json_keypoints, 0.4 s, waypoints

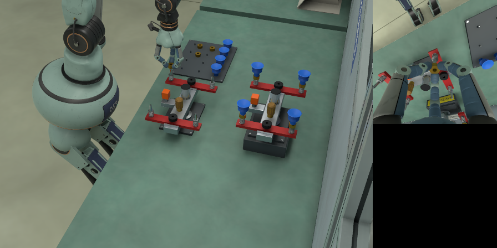R 290 5 148, 0 0 -100, 81 58 0, 15, tips 0 -15 146, 13 7 146, -14 8 146. Base. Camera 808 -1449 1230, -23 71 -66, 96 30 -1
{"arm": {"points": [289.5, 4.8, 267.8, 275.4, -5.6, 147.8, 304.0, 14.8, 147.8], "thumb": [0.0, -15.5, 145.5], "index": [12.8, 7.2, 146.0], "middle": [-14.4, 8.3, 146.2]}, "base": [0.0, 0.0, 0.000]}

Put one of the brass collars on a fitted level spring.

{"arm": {"points": [288.6, 5.7, 261.7, 280.4, -0.5, 141.7, 297.2, 11.5, 141.7], "thumb": [0.0, -5.9, 140.5], "index": [-1.2, 0.1, 137.7], "middle": [0.3, -0.4, 137.7]}, "base": [0.1, -0.4, 0.000]}
